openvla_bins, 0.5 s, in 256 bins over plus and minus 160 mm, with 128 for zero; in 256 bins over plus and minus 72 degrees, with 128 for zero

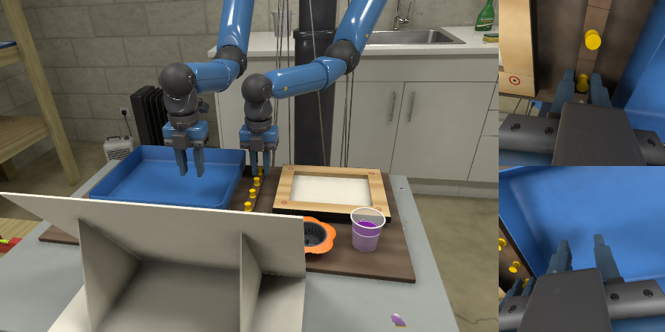R -141 9 855, 6 87 50, -98 -5 20, 33. L 31 9 944, 6 86 50, -98 -5 21, 22. Base. Camera 1297, -6 -87 -49

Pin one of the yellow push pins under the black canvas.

128 128 128 128 128 128 89 128 120 123 128 128 128 0 128 128 128
